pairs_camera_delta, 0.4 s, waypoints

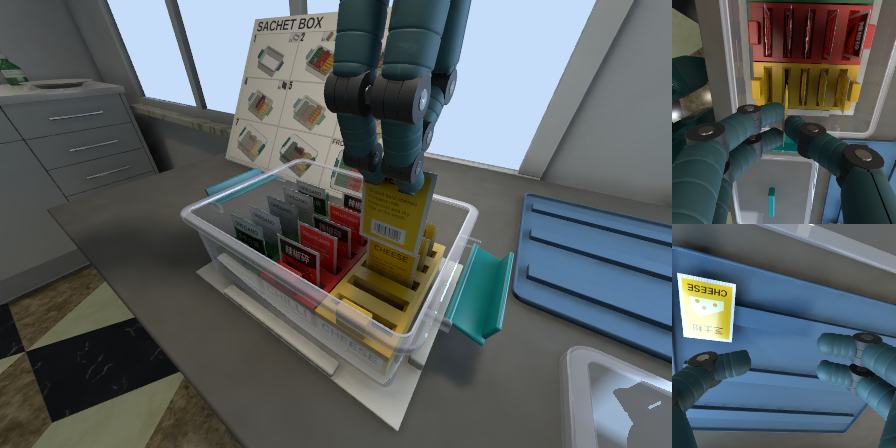R 374 67 152, -7 71 70, -95 -26 16, 47, tips 0 -33 130, 12 31 131, -12 31 131. L 38 -38 149, -2 84 55, 59 -43 68, 0, tips 0 8 145, 12 -7 146, -12 -7 146. Base. Head 15 35. Camera 211, 0 -82 -58

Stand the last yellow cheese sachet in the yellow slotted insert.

R: position x=+51 y=+36 z=-14 rotation rx=-8.7 ry=+16.0 rz=+8.4 grip=+1 thumb thumb_x=+0 thumb_y=+0 thumb_z=+0 index index_x=+0 index_y=+0 index_z=+0 middle middle_x=+0 middle_y=+0 middle_z=+0 | L: position x=-2 y=+30 z=+20 rotation rx=-0.4 ry=-1.4 rz=+0.1 thumb thumb_x=+0 thumb_y=-7 thumb_z=-4 index index_x=+0 index_y=+6 index_z=-2 middle middle_x=+0 middle_y=+7 middle_z=-3 | base forward=+0 left=+0 turn_left=+0.0 | head pan=+0.0 tilt=-0.2
